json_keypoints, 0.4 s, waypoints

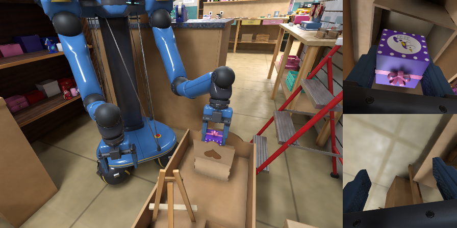R 553 -125 561, 0 0 -100, 17 98 0, 94. L 638 212 641, 21 -19 -96, 64 77 -1, 62. Camera 1034 -100 1046, -80 30 -52, 37 93 -3
{"right": {"points": [552.9, -125.8, 681.1, 542.7, -181.5, 560.9, 562.5, -69.2, 561.2]}, "left": {"points": [613.5, 234.8, 755.8, 664.4, 243.5, 640.0, 612.0, 180.8, 641.1]}}

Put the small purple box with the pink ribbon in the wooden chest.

{"right": {"points": [552.9, -125.9, 681.0, 542.6, -181.6, 560.9, 562.4, -69.3, 561.2]}, "left": {"points": [625.4, 241.0, 753.6, 674.6, 247.4, 637.9, 623.0, 191.7, 637.8]}}
